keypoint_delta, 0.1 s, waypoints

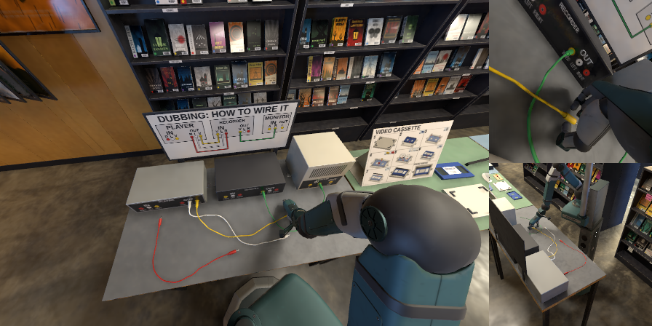R 207 749 288, 17 98 4, -18 -1 98, 17, tips 17 25 107, 17 69 108, 7 44 74. Base. Head 57 51. Camera 750, 0 78 62, 100 0 0

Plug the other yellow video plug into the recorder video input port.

R501502502499500502500500493t500501501i500500500m500500500 B500500500 E498500
